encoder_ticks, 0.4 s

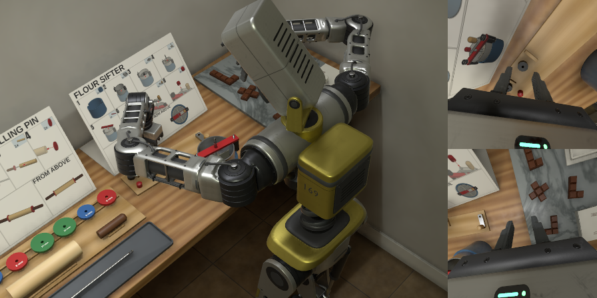R joints 85 60 -80 116 -107 86 59, 465 -251 191, 34 -3 -94, -7 -100 0, 36. L joints 84 22 -99 66 -90 78 -26, 546 135 66, 0 1 -100, -94 -34 0, 42. Torso joints 473. Base. Camera -673 900 1475, 53 -47 -71, -71 -71 -6
3012,2730,1140,3364,828,3028,2724,36,3008,2301,919,2801,1020,2934,1753,42,473,0,0,2048

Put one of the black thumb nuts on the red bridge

3012,2730,1140,3364,828,3028,2724,36,2991,2296,914,2789,1011,2916,1749,42,473,0,0,2048
